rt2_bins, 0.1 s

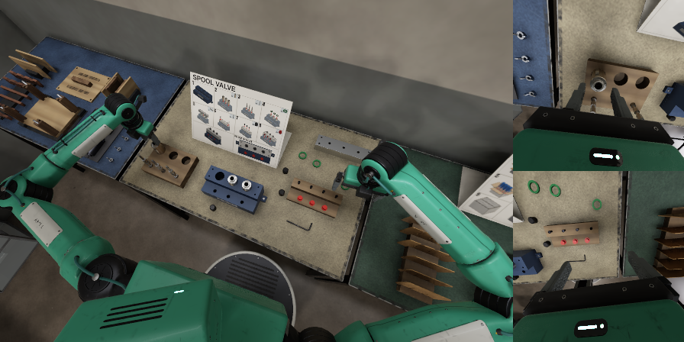R 504 -281 233, 0 0 -100, 0 -100 0, 110. L 532 503 133, 0 0 -100, -10 -100 0, 49. Base. Camera 209 -113 942, 36 18 -92, 31 -95 -7

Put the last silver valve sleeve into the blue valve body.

0 128 128 128 128 128 128 0 128 128 121 128 128 128 141 128 128 128
